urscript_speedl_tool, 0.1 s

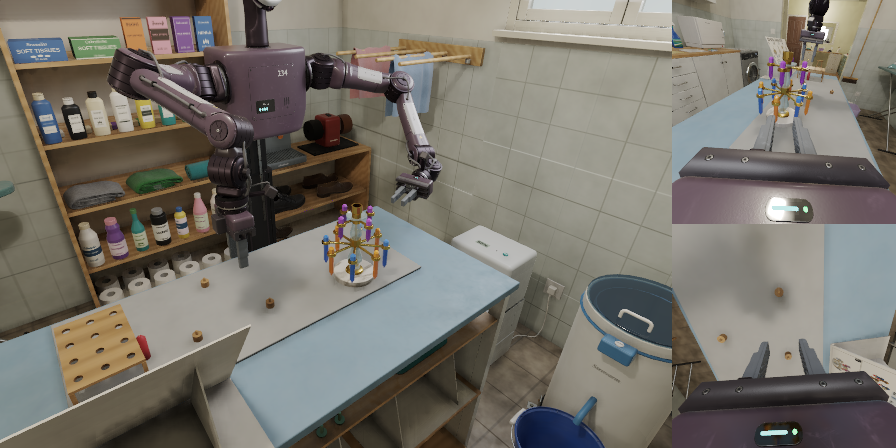R -215 518 760, 0 100 -5, 57 -4 -82, 42. L 200 546 1118, -59 17 -79, -80 0 60, 25. Base. Camera 1521, 1 49 87, 100 -1 0

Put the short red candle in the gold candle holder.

speedl(in_tool([-0.281, -0.011, 0.088, 0.05, -0.53, -0.07]), a=5) # right
rq_move(158) # right
speedl(in_tool([0.000, 0.000, 0.000, 0.00, 0.00, 0.00]), a=5) # left
rq_move(197) # left
set_base([0.000, 0.000, 0.00])
